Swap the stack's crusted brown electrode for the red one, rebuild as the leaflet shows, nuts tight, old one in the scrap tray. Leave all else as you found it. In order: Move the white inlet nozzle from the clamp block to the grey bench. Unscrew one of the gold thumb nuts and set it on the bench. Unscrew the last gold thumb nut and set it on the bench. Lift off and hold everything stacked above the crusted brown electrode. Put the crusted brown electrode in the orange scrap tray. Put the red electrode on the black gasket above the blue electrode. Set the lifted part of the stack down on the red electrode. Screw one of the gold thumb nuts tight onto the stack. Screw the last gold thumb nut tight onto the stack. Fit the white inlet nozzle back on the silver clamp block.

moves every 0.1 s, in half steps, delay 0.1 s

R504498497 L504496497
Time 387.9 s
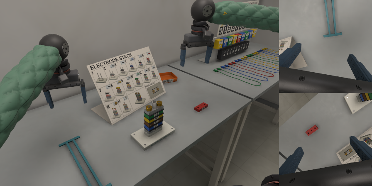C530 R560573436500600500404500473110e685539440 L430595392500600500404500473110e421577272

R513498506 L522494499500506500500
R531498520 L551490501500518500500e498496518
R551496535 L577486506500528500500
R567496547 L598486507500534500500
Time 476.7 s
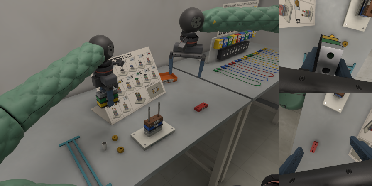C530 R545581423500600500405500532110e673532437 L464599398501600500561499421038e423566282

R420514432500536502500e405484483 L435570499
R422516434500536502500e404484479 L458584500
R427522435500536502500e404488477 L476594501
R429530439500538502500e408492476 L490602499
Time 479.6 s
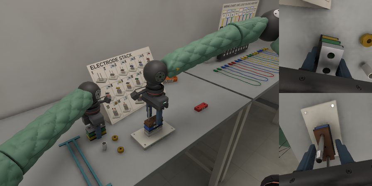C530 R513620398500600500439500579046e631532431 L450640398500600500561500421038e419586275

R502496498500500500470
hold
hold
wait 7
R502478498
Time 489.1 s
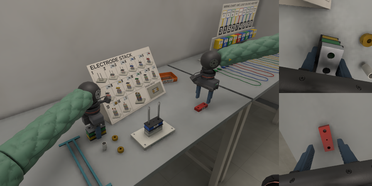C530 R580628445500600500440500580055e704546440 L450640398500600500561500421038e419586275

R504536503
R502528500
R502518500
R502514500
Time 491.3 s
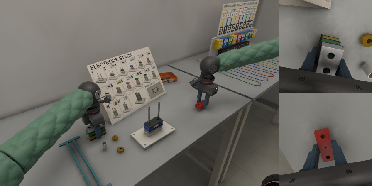C530 R581632447500600500439500580029e704548441 L450640398500600500561500421038e419586275

R493394493e490458483
R484394486e480458485
R468404474e462460489
R455418466e449462493
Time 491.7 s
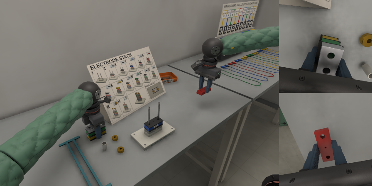C530 R579610445500600500439500579029e704538436 L450640398500600500561500421038e419586275

R439430454e431464497
R428448445e419468499
R423470440e411476500
R419484438e407482500
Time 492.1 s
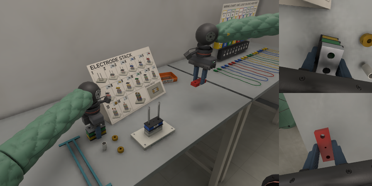C530 R566595436500600500439500580029e692529434 L450640398500600500561500421038e419586275

R419492438e403486501
R417496437e401488497
R417498437e400492495
R419498436e400494491
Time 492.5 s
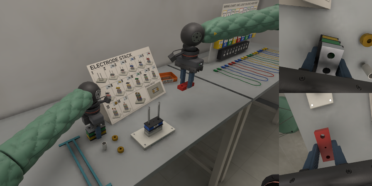C530 R547593422500600500439500580029e673524432 L450640398500600500561500421038e419586275

R419496436e400494489
R419496438e399498485
R419498438e399500481
R421500440e403504481
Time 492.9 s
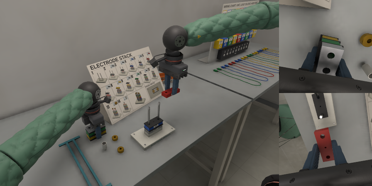C530 R528593409500600500439500580029e652521429 L450640398500600500561500421038e419586275

R437508450500498502500e417510485
R455516464e436514490
R479512481
hold
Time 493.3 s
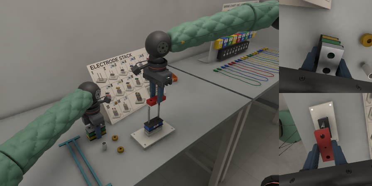C530 R514596398500600500439500579029e636521425 L450640398500600500561500421038e419586275

hold
hold
R500502498
R498506498
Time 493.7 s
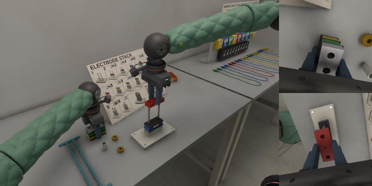C530 R513596397500600500439500579029e636521425 L450640398500600500561500421038e419586275

R500510500
R504510499
hold
hold
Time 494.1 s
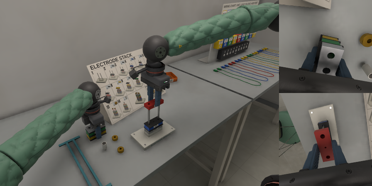C530 R513599397500600500439500579029e635522425 L450640398500600500561500421038e419586275

hold
R502520500
R502546500
R502558500
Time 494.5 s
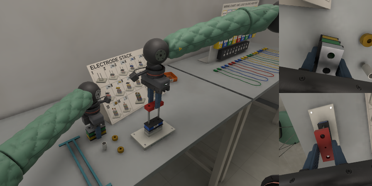C530 R513602397500600500439500579029e635523426 L450640398500600500561500421038e419586275

R502560498
R502556498e475528509
R504552497e477524507
R504534497
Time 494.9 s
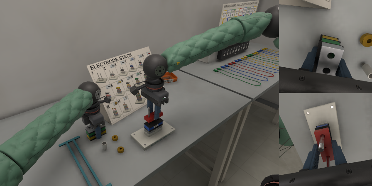C530 R513617397500600500439500579029e631529429 L450640398500600500561500421038e419586275

R502520498
R502508500
hold
hold
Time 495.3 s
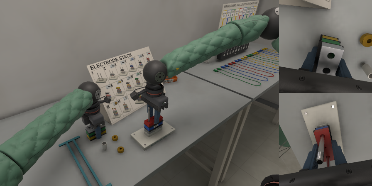C530 R512620397500600500439500579029e631530429 L450640398500600500561500421038e419586275

R504498499500500500517
hold
R502498498
R502498498
hold
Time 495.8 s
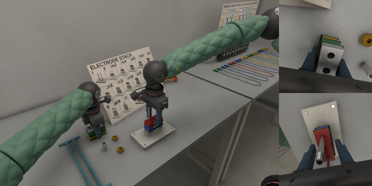C530 R513620397500600500439500579046e631530429 L450640398500600500561500421038e419586275

hold
R502478498 L502466500e499500510
R502458498 L502434500e499498510
R504436497 L504406497e499488510
R504424497 L508390497e502474516
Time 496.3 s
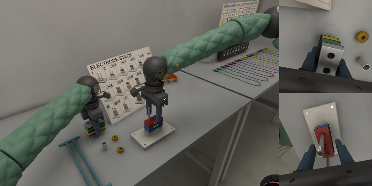C530 R512613397500600500439500579046e632527428 L449629398500600500561500421038e419585276

R504418499 L516388498
R508420503 L526392499
R528426516e524480497 L546402500
R553440533e547484506 L566416499
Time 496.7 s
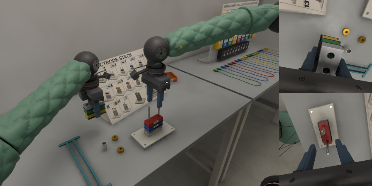C530 R515596399500600500439500579046e638521426 L455606398500600500561500421038e420578280

R577460546e567496517 L585432499e507450535
R588480555e578510524 L599450499e509450537
R593490558e580516526 L607470500e509456539
R591492558e582518523 L609484499e510460543
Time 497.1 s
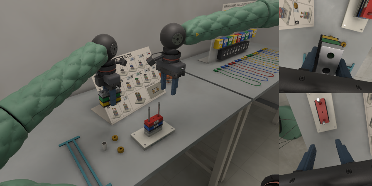C530 R533590411499600500439500579046e658520429 L475596398499600500561500421038e422567287

R591494558e581518519 L609494497e510460547
R590494556e581520515 L611496497e515458552
R590492556e581522513 L613498497e518456556
R590492556e580524509 L609498497e520454560
